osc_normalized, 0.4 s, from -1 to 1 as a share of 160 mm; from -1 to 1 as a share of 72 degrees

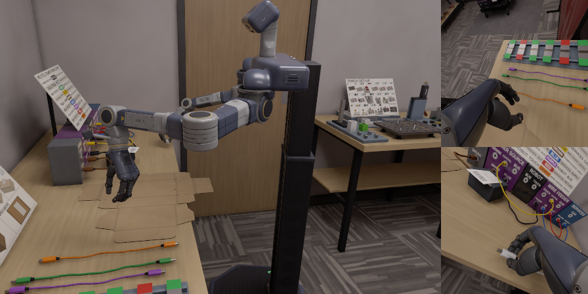R 533 -475 46, 6 8 -99, 97 21 8, 10, tips 15 32 125, 24 56 126, 7 58 125, -10 42 56, -22 41 51. L 506 414 179, 39 -1 -92, 78 -52 34, 24, tips 15 -27 125, 24 -67 125, 6 -67 125, -10 -40 66, -21 -39 59. Base. Camera 141 1279 667, 4 -94 -35, -100 -5 2

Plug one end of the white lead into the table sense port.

[-0.109, 0.612, 0.144, -0.001, 0.000, -0.034, 1.00, 0.000, 0.000, 0.000, 0.000, 0.000, 0.000, 0.000, 0.000, 0.000, 0.002, 0.011, -0.004, 0.000, 0.000, 0.000, 0.000, 0.000, 0.000, 0.000, 0.000, 0.000, 0.48, 0.000, 0.000, 0.000, 0.000, 0.000, 0.000, 0.000, 0.000, 0.000, 0.000, 0.000, 0.000, 0.000, 0.000, 0.000, 0.000, 0.000, 0.000]
